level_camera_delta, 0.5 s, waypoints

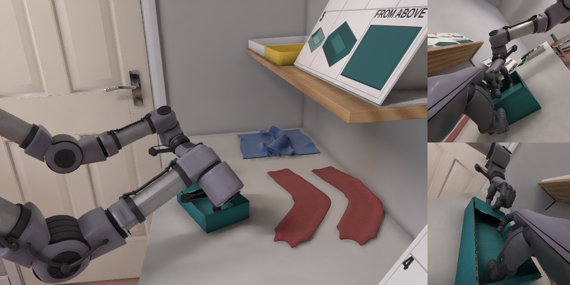R -18 471 780, 1 94 34, -1 -34 94, 41, tips 15 8 114, 24 84 119, 5 44 74, -11 40 66, -27 38 59. L -69 446 859, 31 82 -47, -45 57 69, 14, tips 15 -22 109, 22 -57 108, 5 -44 71, -11 -41 62, -27 -38 57. Base. Camera 490, -2 35 94, 100 6 0

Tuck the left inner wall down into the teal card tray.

R493514499501500501510t502489502i500500500m500499499r500500500l500500499 L498512500536500524493t501495499i500505500m500500497r500500497l500499498 B500500500
